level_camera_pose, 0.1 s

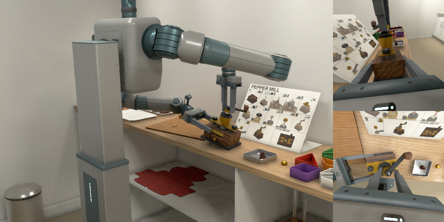R 283 419 1843, -1 100 1, 54 2 -84, 45. L 227 521 1901, 71 33 -62, -66 0 -75, 100. Base. Camera 607, -1 22 98, 100 3 0
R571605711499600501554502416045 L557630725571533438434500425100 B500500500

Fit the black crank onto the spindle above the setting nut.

R572605710500600500554500416044 L557630725571534438434501425080
